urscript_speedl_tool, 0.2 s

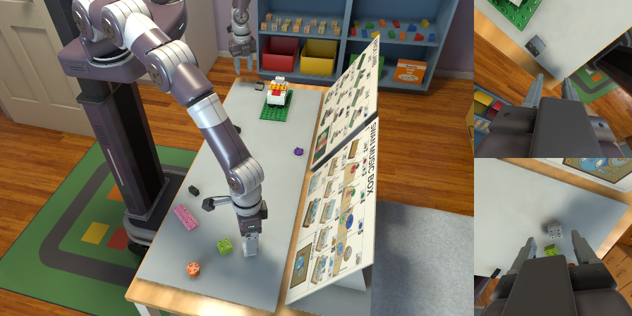R -20 802 532, 0 100 0, 18 0 -98, 72. L -23 787 1298, 0 100 0, -95 -1 -32, 40. Base. Camera 873, -4 70 71, 100 6 0

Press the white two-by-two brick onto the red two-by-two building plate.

speedl(in_tool([-0.009, 0.019, 0.004, -0.01, 0.00, 0.02]), a=5) # right
rq_move(59) # right
speedl(in_tool([0.000, 0.000, 0.000, 0.00, 0.00, 0.00]), a=5) # left
rq_move(148) # left
set_base([0.000, 0.000, 0.00])
